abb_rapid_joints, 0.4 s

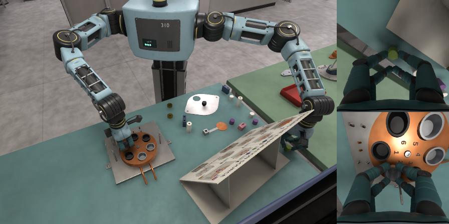R joints 94 16 -112 75 100 -71 15, 525 -58 916, 0 0 -100, 74 67 0, 10, tips 19 -13 129, 19 13 129, -19 13 130, -19 -13 130. L joints 62 89 -85 76 -85 68 -117, 373 609 876, 0 0 -100, -22 -98 0, 17, tips 19 16 130, 19 -16 130, -19 -7 127, -19 6 127. Torso joints 735. Base. Camera 911 220 1555, -67 -16 -72, -20 98 -3
T_ROB_R: MoveAbsJ [94.4,15.9,-112.4,75.1,100.1,-70.7,14.7], vmax, fine, tool0;
T_ROB_R: g_MoveTo 9.9;
T_ROB_R: Set_thumb [19.0,-13.0,129.4];
T_ROB_R: Set_index [18.6,13.0,129.4];
T_ROB_R: Set_middle [-18.6,12.7,129.5];
T_ROB_R: Set_ring [-18.6,-13.3,129.5];
T_ROB_L: MoveAbsJ [62.3,88.7,-84.7,75.5,-85.0,67.9,-116.9], vmax, fine, tool0;
T_ROB_L: g_MoveTo 16.6;
T_ROB_L: Set_thumb [18.9,16.3,130.1];
T_ROB_L: Set_index [18.6,-16.5,130.0];
T_ROB_L: Set_middle [-18.6,-6.6,127.1];
T_ROB_L: Set_ring [-18.6,6.2,127.1];
Set_torso [734.9];
Set_base [0.0,0.0,0.0];

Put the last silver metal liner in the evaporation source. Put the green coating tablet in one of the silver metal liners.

T_ROB_R: MoveAbsJ [94.3,16.0,-112.5,75.2,99.9,-70.5,14.8], vmax, fine, tool0;
T_ROB_R: g_MoveTo 35.0;
T_ROB_R: Set_thumb [18.3,-26.8,131.5];
T_ROB_R: Set_index [18.6,26.6,131.3];
T_ROB_R: Set_middle [-18.6,27.3,131.6];
T_ROB_R: Set_ring [-18.6,-26.9,131.6];
T_ROB_L: MoveAbsJ [64.5,98.3,-80.9,84.0,-84.8,74.2,-98.3], vmax, fine, tool0;
T_ROB_L: g_MoveTo 2.0;
T_ROB_L: Set_thumb [18.9,7.2,127.0];
T_ROB_L: Set_index [18.6,-2.2,124.4];
T_ROB_L: Set_middle [-18.6,-3.3,125.2];
T_ROB_L: Set_ring [-18.6,2.3,125.5];
Set_base [0.0,-0.1,0.0];
